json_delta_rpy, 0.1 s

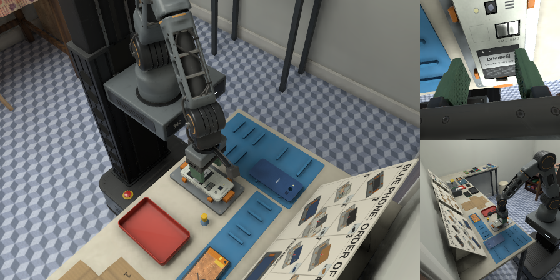R 398 -154 54, 0 0 -100, 1 -100 0, 58. Camera 769 -560 851, -42 47 -78, 76 66 -1

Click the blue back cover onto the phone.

{"arm": {"position": {"x": 12.6, "y": 10.2, "z": 1.1}, "grip": 0.72}}
